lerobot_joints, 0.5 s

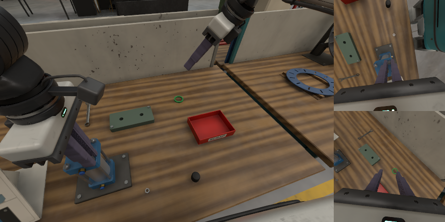R joints 114 51 -99 94 -73 68 -3, 566 -193 261, 35 35 -87, 71 -71 0, 50. L joints 101 41 -81 128 107 -97 -2, 312 131 193, 0 0 -100, -100 3 0, 12. Torso joints 371. Base. Camera 147 -16 499, 66 -14 -74, -20 -98 0
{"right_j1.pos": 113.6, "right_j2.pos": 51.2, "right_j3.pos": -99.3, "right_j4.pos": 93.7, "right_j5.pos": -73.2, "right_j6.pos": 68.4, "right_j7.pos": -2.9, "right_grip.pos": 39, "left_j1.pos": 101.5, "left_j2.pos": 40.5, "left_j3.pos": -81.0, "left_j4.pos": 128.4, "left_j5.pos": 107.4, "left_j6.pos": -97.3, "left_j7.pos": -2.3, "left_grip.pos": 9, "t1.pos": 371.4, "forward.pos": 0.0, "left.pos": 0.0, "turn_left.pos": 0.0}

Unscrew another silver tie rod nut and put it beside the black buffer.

{"right_j1.pos": 113.6, "right_j2.pos": 51.1, "right_j3.pos": -99.3, "right_j4.pos": 93.6, "right_j5.pos": -73.2, "right_j6.pos": 68.4, "right_j7.pos": -3.0, "right_grip.pos": 39, "left_j1.pos": 106.3, "left_j2.pos": 41.1, "left_j3.pos": -86.3, "left_j4.pos": 128.4, "left_j5.pos": 108.8, "left_j6.pos": -93.4, "left_j7.pos": 52.5, "left_grip.pos": 0, "t1.pos": 371.3, "forward.pos": 0.1, "left.pos": 0.0, "turn_left.pos": 0.0}
